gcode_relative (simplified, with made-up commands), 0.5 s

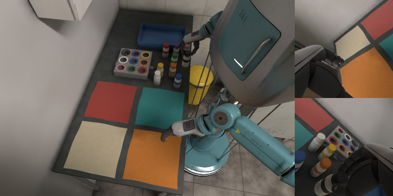R 141 -278 174, 0 0 -100, 90 -44 0, 25, tips 15 27 124, 21 67 125, 4 67 125. L 334 170 203, 0 0 -100, -98 19 0, 96, tips 15 12 123, 21 -106 124, 4 -106 125. Base. Camera 506 400 885, -11 -53 -84, -98 21 0

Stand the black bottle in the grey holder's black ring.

T1 G91 G1 X52.5 Y-35.2 Z40.2 A0.1 B-0.1 C2.7 S10.1
T1 M100 (thumb) 0.1 3.9 -1.1
T1 M100 (index) -0.9 -2.3 0.2
T1 M100 (middle) 0.7 -1.4 0.1
